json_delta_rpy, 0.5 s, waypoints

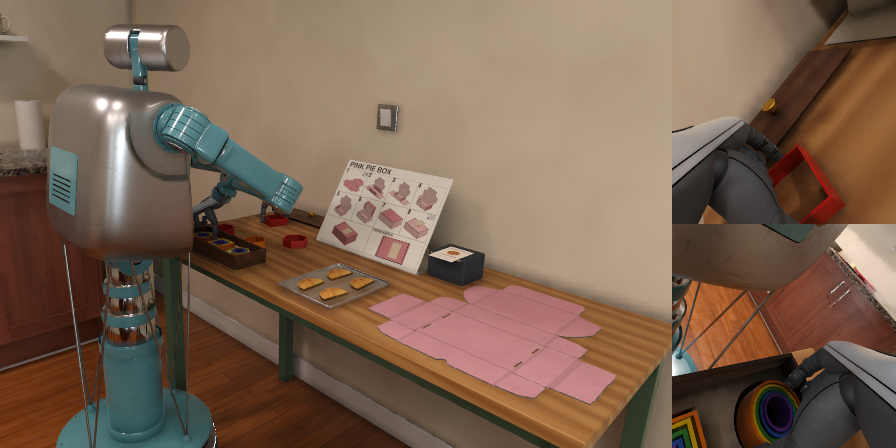R 283 60 32, 0 1 -100, -50 86 1, 42, tips 15 7 124, 15 84 126, 7 45 63. L 620 107 24, 0 0 -100, -97 23 0, 58, tips 15 3 125, 15 -97 125, 6 -43 74. Base. Camera -602 -1400 562, 69 67 -28, 71 -71 4

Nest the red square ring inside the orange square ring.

{"right": {"position": {"x": 0.3, "y": 0.1, "z": 0.1}, "grip": 0.47, "thumb": {"thumb_x": -0.2, "thumb_y": -2.4, "thumb_z": 0.0}, "index": {"index_x": -0.1, "index_y": 1.2, "index_z": 0.0}, "middle": {"middle_x": 0.0, "middle_y": 0.0, "middle_z": -0.1}}, "left": {"position": {"x": -0.1, "y": -0.2, "z": 0.4}, "grip": 0.38, "thumb": {"thumb_x": 0.2, "thumb_y": -14.9, "thumb_z": 0.1}, "index": {"index_x": 0.0, "index_y": 17.0, "index_z": 0.1}, "middle": {"middle_x": 0.0, "middle_y": 0.0, "middle_z": 0.1}}, "base": {"forward": 0.0, "left": -0.2, "turn_left": 0.0}}
